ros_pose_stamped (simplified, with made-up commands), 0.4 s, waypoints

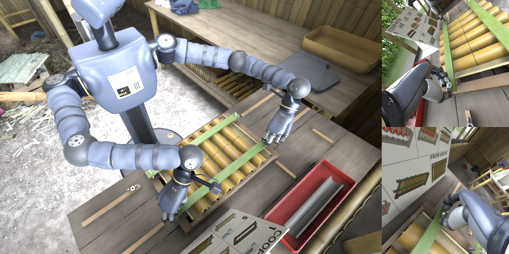R 635 -78 870, 0 0 -100, 28 -96 0, 24, tips 11 27 125, 23 66 126, 7 67 125, -10 40 66, -21 38 59. L 602 374 870, 0 0 -100, -36 93 0, 24, tips 16 -27 125, 24 -66 126, 6 -66 125, -10 -41 66, -22 -39 59. Base. Camera 840 -104 1552, -55 29 -79, 54 84 -7
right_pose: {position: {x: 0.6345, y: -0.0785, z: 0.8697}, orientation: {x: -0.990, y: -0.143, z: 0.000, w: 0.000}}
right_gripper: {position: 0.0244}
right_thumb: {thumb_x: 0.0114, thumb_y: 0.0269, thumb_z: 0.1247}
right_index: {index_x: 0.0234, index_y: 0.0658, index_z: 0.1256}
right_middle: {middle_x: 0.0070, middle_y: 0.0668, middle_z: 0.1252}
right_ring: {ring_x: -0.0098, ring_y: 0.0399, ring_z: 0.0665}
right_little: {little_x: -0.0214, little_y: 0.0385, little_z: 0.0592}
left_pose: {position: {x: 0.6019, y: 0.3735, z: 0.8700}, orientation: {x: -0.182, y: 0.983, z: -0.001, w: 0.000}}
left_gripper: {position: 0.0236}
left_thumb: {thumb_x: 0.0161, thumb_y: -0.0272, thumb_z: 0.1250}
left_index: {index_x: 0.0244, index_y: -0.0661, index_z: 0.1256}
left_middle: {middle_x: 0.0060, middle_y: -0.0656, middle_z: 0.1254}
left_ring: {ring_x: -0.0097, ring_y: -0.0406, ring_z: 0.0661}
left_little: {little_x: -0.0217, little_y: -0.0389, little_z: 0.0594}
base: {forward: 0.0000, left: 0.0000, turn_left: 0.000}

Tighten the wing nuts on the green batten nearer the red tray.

right_pose: {position: {x: 0.6339, y: -0.0786, z: 0.8707}, orientation: {x: -0.994, y: -0.109, z: -0.001, w: -0.001}}
right_gripper: {position: 0.0088}
right_thumb: {thumb_x: 0.0227, thumb_y: 0.0343, thumb_z: 0.1231}
right_index: {index_x: 0.0234, index_y: 0.0660, index_z: 0.1257}
right_middle: {middle_x: 0.0060, middle_y: 0.0595, middle_z: 0.1233}
right_ring: {ring_x: -0.0098, ring_y: 0.0400, ring_z: 0.0666}
right_little: {little_x: -0.0212, little_y: 0.0385, little_z: 0.0593}
left_pose: {position: {x: 0.6000, y: 0.3730, z: 0.8698}, orientation: {x: -0.178, y: 0.984, z: -0.001, w: 0.000}}
left_gripper: {position: 0.0089}
left_thumb: {thumb_x: 0.0091, thumb_y: -0.0324, thumb_z: 0.1229}
left_index: {index_x: 0.0244, index_y: -0.0612, index_z: 0.1236}
left_middle: {middle_x: 0.0058, middle_y: -0.0651, middle_z: 0.1248}
left_ring: {ring_x: -0.0097, ring_y: -0.0406, ring_z: 0.0662}
left_little: {little_x: -0.0215, little_y: -0.0389, little_z: 0.0595}
base: {forward: -0.0001, left: 0.0000, turn_left: 0.000}
